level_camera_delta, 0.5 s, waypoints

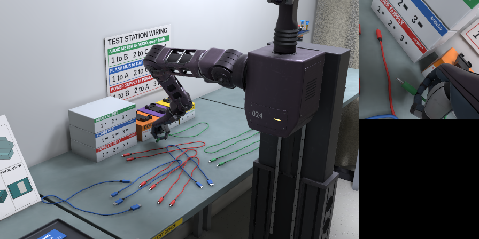R -75 769 1714, 0 100 0, -92 0 39, 0, tips 15 32 90, 16 45 91, 5 38 53, -8 35 48, -18 34 44. Base. Camera 1642, 0 37 93, 100 -1 0

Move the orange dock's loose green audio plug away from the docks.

R500466500500500500501t501504498i501496498m500500500r499501499l500501499 B500500500
